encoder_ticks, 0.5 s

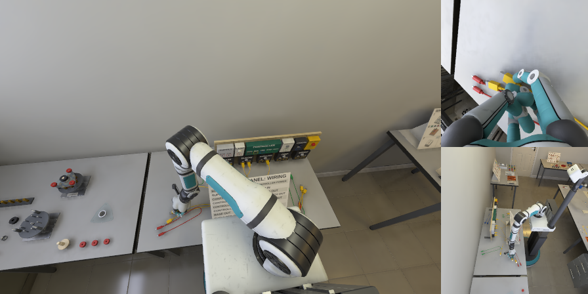R joints -40 73 103 -67 -27 -137, 355 386 819, -9 47 -88, -44 -81 -38, 21, tips 0 32 87, 12 -7 145, -2 -9 125, -10 9 145, 18 5 103. Torso joints 911. Base. Camera 15 179 1848, 59 -9 -80, -14 -99 0
1591,2881,3222,1289,1743,486,21,0,32,87,12,-7,145,-2,-9,125,-10,9,145,18,5,103,911,0,0,2048

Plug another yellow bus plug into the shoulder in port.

1594,2785,3305,1297,1760,509,21,0,29,100,-5,2,133,-12,-17,107,4,-4,133,21,7,91,911,0,0,2048
